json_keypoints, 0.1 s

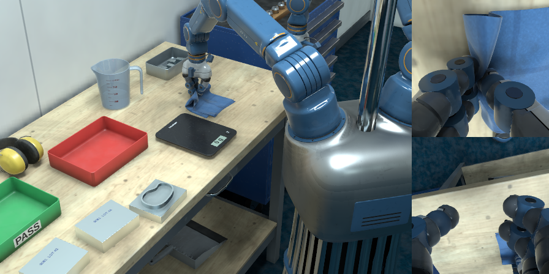R 389 60 197, 0 0 -100, -51 86 0, 40, tips 0 -32 116, 15 30 117, -15 30 118. L 568 341 44, 0 0 -100, -71 -71 0, 0, tips 0 8 118, 15 -10 121, -16 -9 120. Camera -1267 689 1093, 81 -17 -56, -21 -98 -1
{"right": {"points": [388.2, 59.6, 317.1, 403.8, 34.3, 197.0, 373.5, 85.8, 197.1], "thumb": [0.0, -32.2, 116.2], "index": [15.3, 30.2, 117.3], "middle": [-14.9, 30.3, 117.7]}, "left": {"points": [567.6, 341.2, 164.1, 560.5, 333.8, 44.1, 574.6, 348.0, 44.1], "thumb": [0.0, 7.7, 117.9], "index": [15.4, -10.2, 120.5], "middle": [-16.2, -9.2, 120.1]}}

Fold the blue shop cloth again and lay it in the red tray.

{"right": {"points": [388.2, 59.7, 317.0, 403.6, 34.4, 197.0, 373.4, 85.8, 197.1], "thumb": [0.0, -31.6, 116.7], "index": [15.3, 30.3, 117.3], "middle": [-14.8, 30.4, 117.6]}, "left": {"points": [576.5, 349.9, 154.9, 569.8, 342.4, 34.9, 584.1, 356.7, 34.9], "thumb": [0.0, 1.2, 114.1], "index": [15.2, -6.0, 118.6], "middle": [-15.4, -7.0, 119.6]}}
